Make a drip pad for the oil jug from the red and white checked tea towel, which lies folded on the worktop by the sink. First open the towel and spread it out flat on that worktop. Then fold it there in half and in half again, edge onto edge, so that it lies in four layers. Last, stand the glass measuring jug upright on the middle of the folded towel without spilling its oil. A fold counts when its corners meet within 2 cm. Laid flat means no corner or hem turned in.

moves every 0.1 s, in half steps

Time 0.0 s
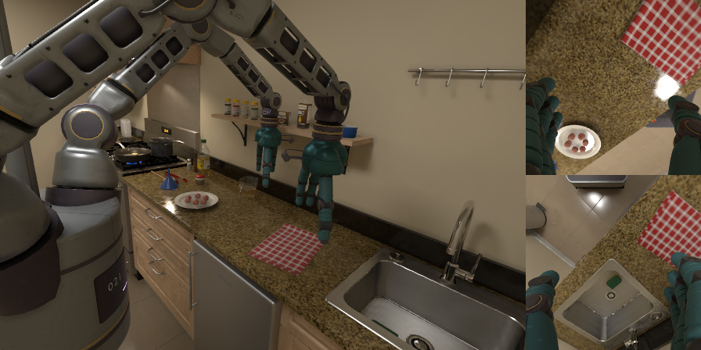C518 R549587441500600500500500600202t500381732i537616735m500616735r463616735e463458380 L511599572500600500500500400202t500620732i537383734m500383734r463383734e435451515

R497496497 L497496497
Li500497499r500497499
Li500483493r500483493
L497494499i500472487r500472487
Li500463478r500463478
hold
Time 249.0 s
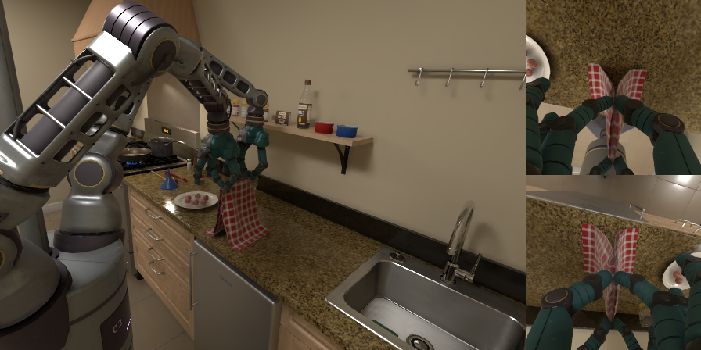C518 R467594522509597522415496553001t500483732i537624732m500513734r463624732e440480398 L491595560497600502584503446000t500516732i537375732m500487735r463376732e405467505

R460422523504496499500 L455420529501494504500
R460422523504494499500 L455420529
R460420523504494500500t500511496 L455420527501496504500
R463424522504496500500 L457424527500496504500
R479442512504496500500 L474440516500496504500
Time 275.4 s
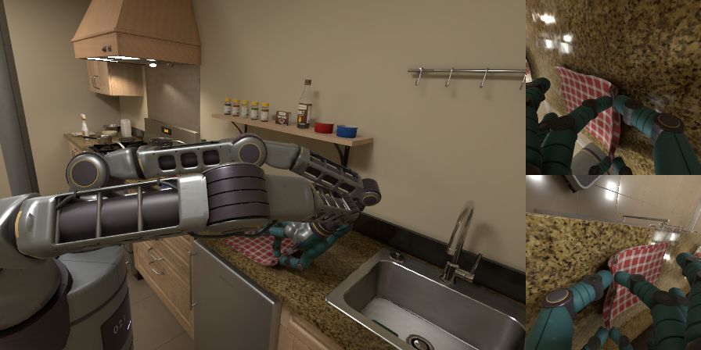C518 R530648473458580544434440546001t500484732i537626731m500513734r463626731e492543359 L559648508453580538562560450000t500516732i537374731m500487735r463374731e492547467

R500500496t500487500i500533481m500512500r500531482 L499500496t500511500i500469481m500490499r500473484
R499500496t500484500m500517501r500528482 L497500497t500515501i500472482m500485500r500466477
R499500496t500484501i500521485m500517502r500521485 L497500497t500514501i500480485m500484501
R499500496t500492500i500511490m500509501r500513490 Lt500508501i500488491m500492501r500487490
R500500496 L499500496t500503500i500492494r500495496
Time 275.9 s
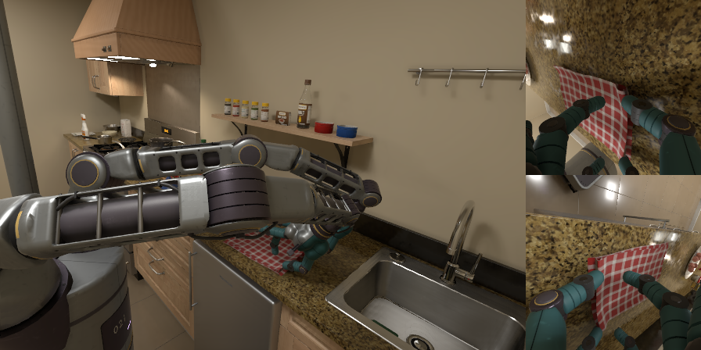C518 R530649473458580544434440546035t500467732i537660710m500531735r463663708e492544359 L559649508453580538562560450030t500530732i537338708m500472734r463337707e492548467

Ri500504497 L499492496
R502488493i500504496r500502498 L495456498
R504476492i500506494 L490414502
R503466490i500502498 L477396508497506497500
R503466490 L464410518492512496500
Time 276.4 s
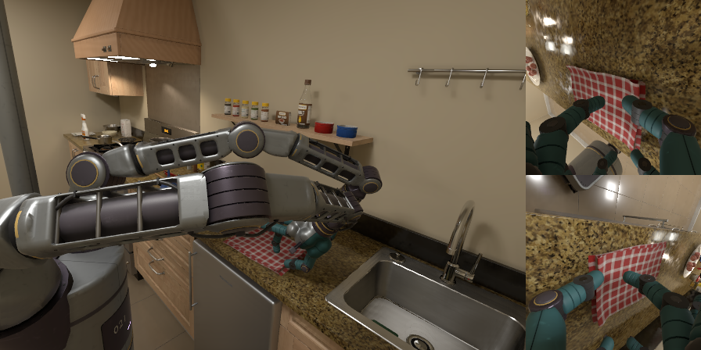C518 R532645472458580544434440545035t500467732i537664706m500531735r463662709e492543359 L557635509455581538561559447030t500531732i537336707m500472735r463336706e489537467

R504468492r500503497 L450438527486520497500
R504470492 L446462533480526497500e448392532
R504470492 L438478535478528498500
R505470492r500504496 L437480536478528498500
R505468490 L434480535477528496500
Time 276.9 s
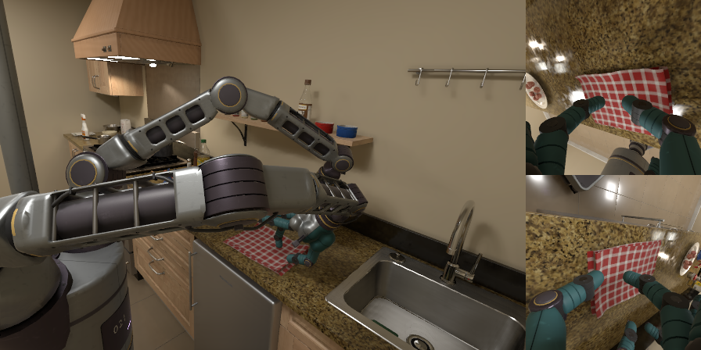C518 R533638470458580544434440546035t500467732i537664707m500531735r463661709e491540358 L543629518467588534547547425030t500531732i537336707m500472735r463336706e473506476

R504470488 L433480538477530496500
R504470488 L432482536477528496500
R503472486 L433484533478528498500
R505472483 L434486530478528498500
R506474481 L435492526480530497500
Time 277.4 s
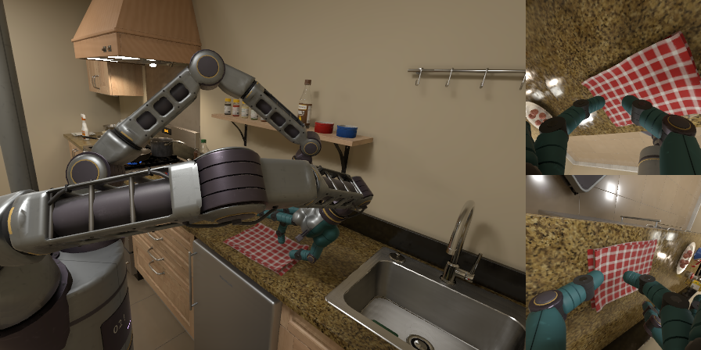C518 R535632467458580544434440546035t500467732i537664707m500531735r463661709e490537356 L527626527479595524524529407030t500531732i537336707m500472735r463336706e453487491

R505474479 L436496517482532498500
R504476477 L438500510487532499500
R504478475 L441502502489534498500
R504480475 L439506501489534498500
R504480475 L438506499489534498500
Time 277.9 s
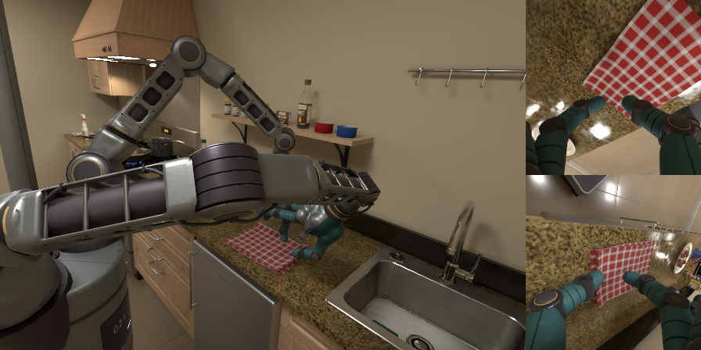C518 R537627462458580544434440546035t500467732i537664707m500531735r463661710e489534353 L513629529488597519494518402030t500531732i537336707m500472735r463336706e435478499

R504482475 L436506500489534500500
R505484473 L438506499487534499500
R504484471 L439508501487534499500
R504484471 L439508501489532498500
R503484473 L438508499489534498500
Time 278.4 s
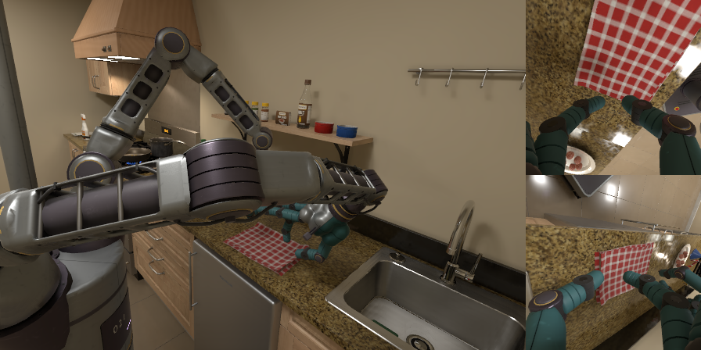C518 R538624455458580544434440546035t500467732i537664707m500531735r463661710e488532349 L498632529496599512463510408030t500531732i537336707m500472735r463336706e420472504

R502484471 L438506499489534498500
R503482473 L439508501487534500500
R503482473 L439508501487534500500
R505484473 L441512501487534499500
R504486471500500500500 L444524499489530498500
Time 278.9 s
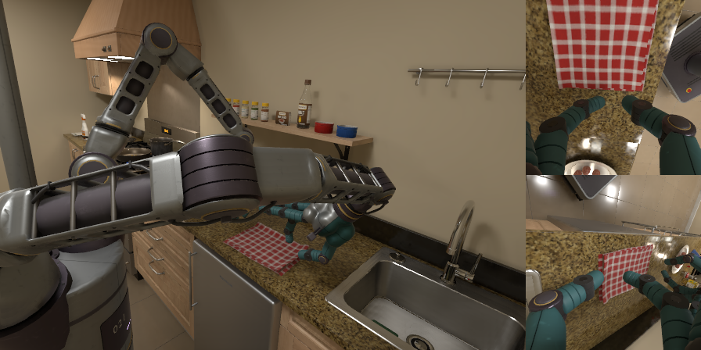C518 R540620449458580544434440546035t500467732i537664707m500531735r463661710e487530345 L484635529501600503436503424030t500531732i537336707m500472735r463336706e408469508

R504484471 L449540495491524499500
R504484471 L461568487
R504484475 L470582483498504501500e547532530
R503490484 L484560487
R497494492
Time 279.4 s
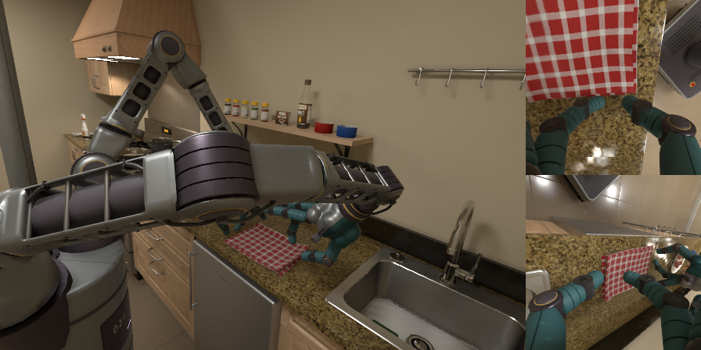C518 R541618444459580544434440546035t500467732i537664707m500531735r463661710e486529342 L477651527501600500429500430030t500531732i537336707m500472735r463336706e412473513

hold
L497492497
hold
R499498498 L497498499
hold
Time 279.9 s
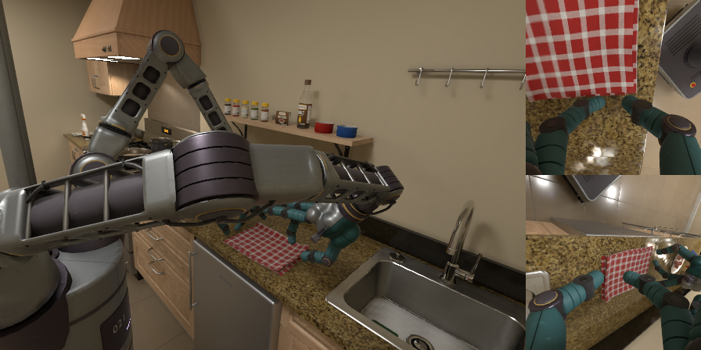C518 R541618444458580544434440546035t500467732i537664707m500531735r463661710e486529342 L476651527501600500429500429030t500531732i537336707m500472735r463336706e412473513

L498498501
hold
hold
hold
L501506502
L503514503
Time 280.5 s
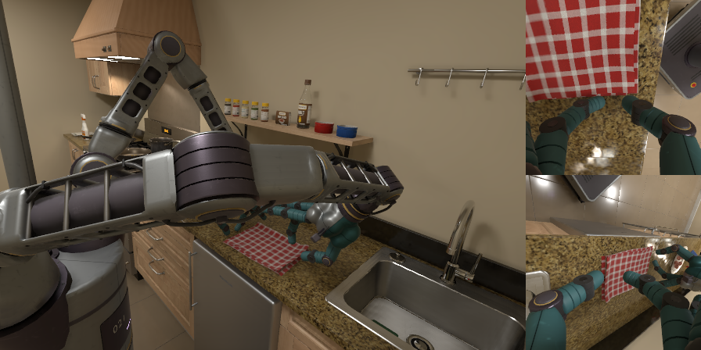C518 R541618443458580544434440546035t500467732i537664707m500531735r463661710e487529342 L477652527501600500429500429030t500531732i537336707m500472735r463336706e413473513

L504520505501500502500
L503518503
L500510500
hold
hold
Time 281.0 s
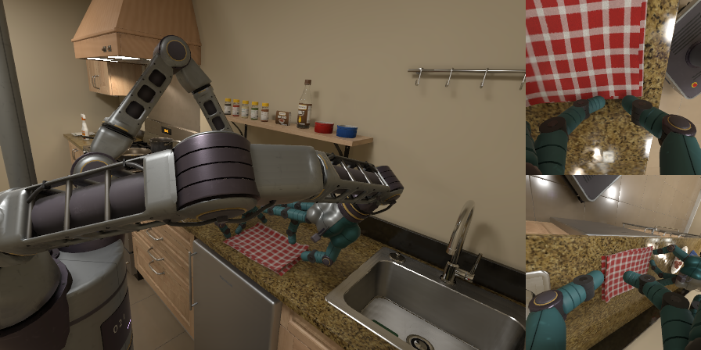C518 R541618444458580544434440546035t500467732i537664707m500531735r463661710e487529342 L478656528500600500429500429030t500531732i537336707m500472735r463336706e417476515

hold
L499496498
hold
hold
L499496498
L499494498
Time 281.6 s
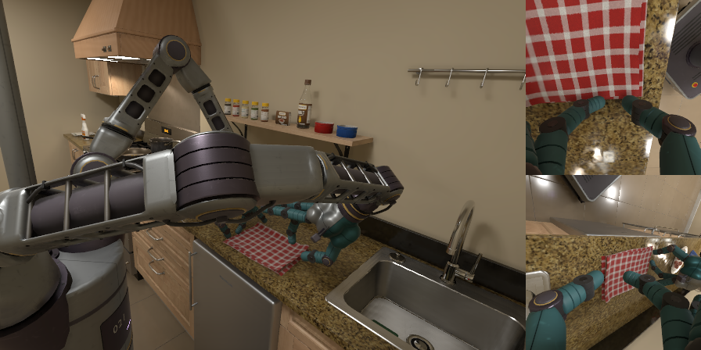C518 R541618444458580544434440546035t500467732i537664707m500531735r463661710e487529342 L478655528500600500429500429030t500531732i537336707m500472735r463336706e417476514

hold
hold
hold
L495502498500494500500
L493506498500490500500
hold
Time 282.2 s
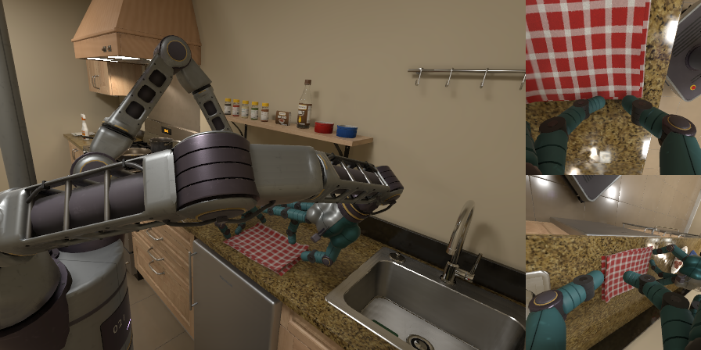C518 R541618444458580544434440546035t500467732i537664707m500531735r463661710e487529342 L477656528500600500433500426030t500531732i537336707m500472735r463336706e417476514

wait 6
L497498497
hold
hold
hold
L497498499
hold
L497500499
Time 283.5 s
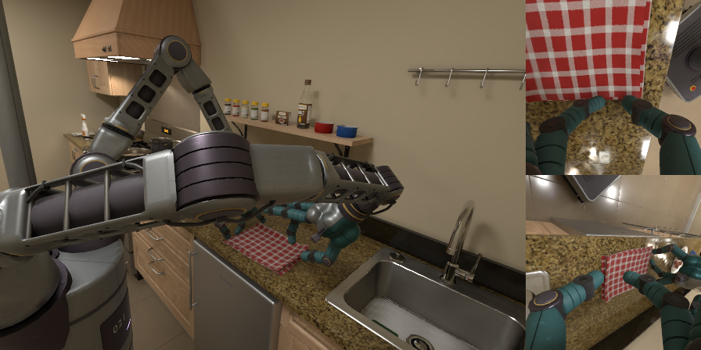C518 R541618444458580544434440546035t500467732i537664707m500531735r463661710e487529342 L477657528500600500432500426030t500531732i537336707m500472735r463336706e417476515

L497502499
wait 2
Lt500495500m500505500
hold
Lt500495500
Lt500495500m500505500
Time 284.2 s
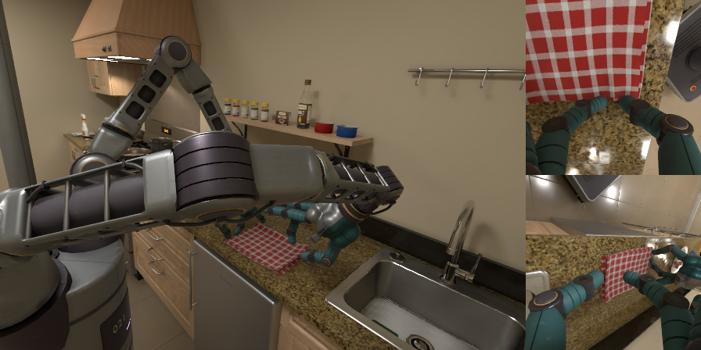C518 R541618444458580544434440546035t500467732i537664707m500531735r463661710e487529342 L477657528500600500432500426022t500526732i537336707m500476734r463336706e417476515

Lt500495500
Lt500495500m500505500
Lt500495500m500505500
Lt500495500m500505500
Lt500495500m500505500
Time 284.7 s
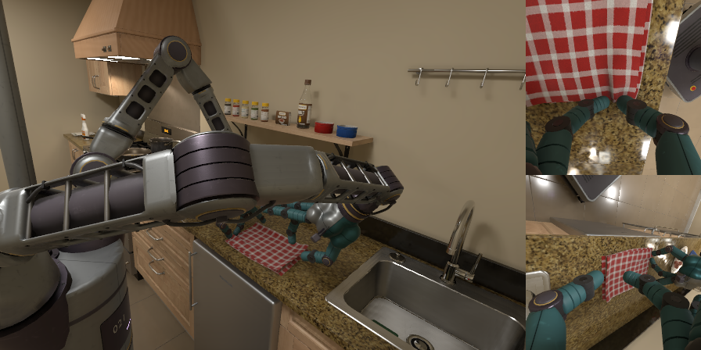C518 R541618444458580544434440546035t500467732i537664707m500531735r463661710e487529342 L477657528500600500432500426011t500521732i537336707m500481735r463336706e417476515

Lt500495500m500505500
L497500497t500494500m500506500
Lt500494500m500506500
Lt500494500m500506500
Lt500498499m500503499
Lt500494498i500503502m500509497r500503503
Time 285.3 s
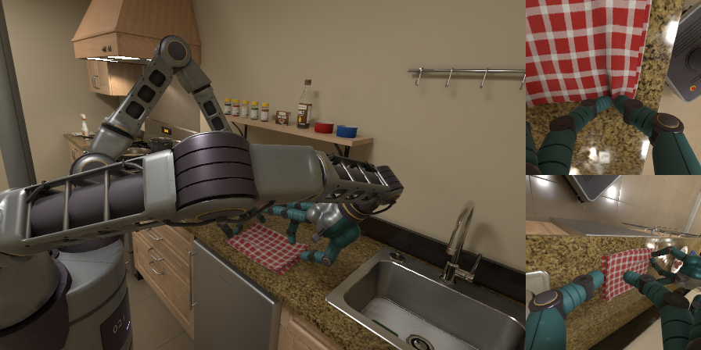C518 R541618444458580544434440546035t500467732i537664707m500531735r463661710e487529342 L477656528500600500432500426002t500516733i537336707m500485736r463336706e417476515

Lt500491496i500508507m500514494r500510508
Lt500489495i500510508m500517493r500510508
Li500510508r500510508
Li500510508r500510507
Li500510507r500510507
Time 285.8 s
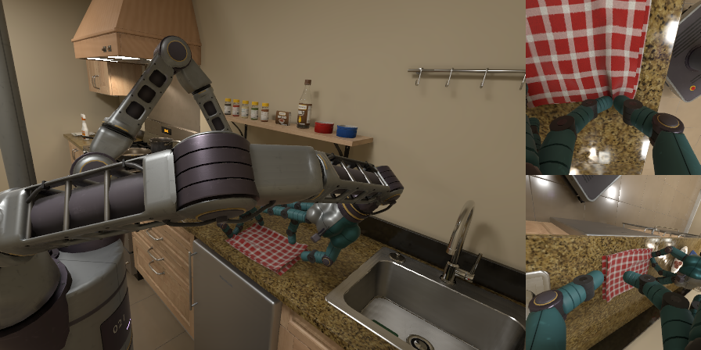C518 R541618444458580544434440546035t500467732i537664707m500531735r463661710e487529342 L477657528500600500432500426000t500515732i537348717m500487735r463348717e417476515

Li500511507r500511507
Li500511507r500511507
Li500511506r500511506
L497496499i500511506r500511506
L499492498i500509505r500511506
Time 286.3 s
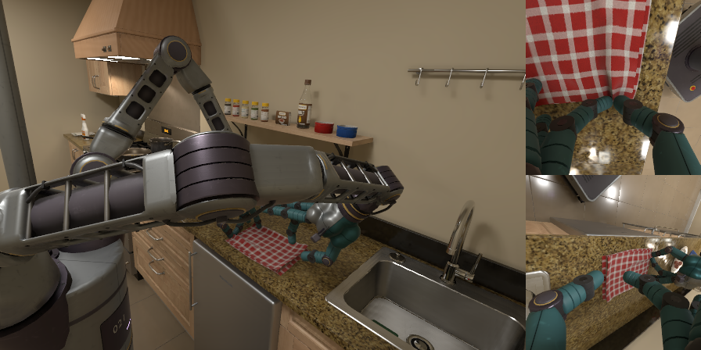C518 R541618444458580544434440546035t500467732i537664707m500531735r463661710e487529342 L477657528500600500432500426000t500515732i537365727m500487735r463365727e417476515

L499488498i500509504r500510505
L499484498502498499500i500507503
L499482498m500515494
L499486498i500502501
hold
